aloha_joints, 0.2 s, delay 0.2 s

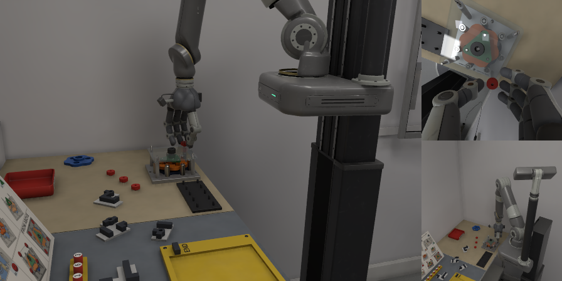R joints 22 33 -12 134 21 18 -1, 367 -208 97, 0 0 -100, 48 -88 0, 32, tips 0 -28 176, 30 26 178, 0 27 178, -30 26 178. Torso joints 873. Base. Camera 500 1081 467, -16 -95 -28, -99 16 2
[0.392, 0.570, -0.215, 2.341, 0.371, 0.308, -0.013, 0.21, 0.000, -0.028, 0.176, 0.030, 0.026, 0.178, 0.000, 0.027, 0.178, -0.030, 0.026, 0.178, 0.873, 0.000, 0.000, 0.000]

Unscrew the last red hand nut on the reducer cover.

[0.200, 0.607, -0.420, 2.336, 0.692, 0.390, 0.563, 0.21, 0.000, -0.028, 0.176, 0.030, 0.026, 0.178, 0.000, 0.027, 0.178, -0.030, 0.026, 0.178, 0.873, 0.000, 0.000, 0.000]
